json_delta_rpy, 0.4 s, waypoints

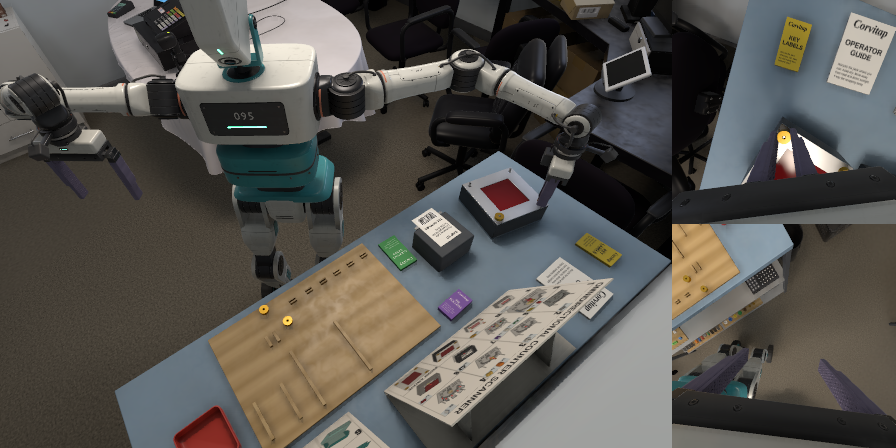R 329 -304 306, 0 0 -100, -1 -100 0, 128. L 134 778 92, 0 0 -100, 93 -38 0, 22. Base. Camera 905 325 930, -62 -11 -78, -8 99 -7

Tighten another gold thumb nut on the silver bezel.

{"right": {"position": {"x": 0.2, "y": 0.3, "z": 0.2}, "rotation": {"roll": 0.2, "pitch": 0.2, "yaw": 0.5}}, "left": {"position": {"x": 0.0, "y": -0.4, "z": -0.4}, "rotation": {"roll": 0.0, "pitch": 0.0, "yaw": 36.6}, "grip": 0.29}}
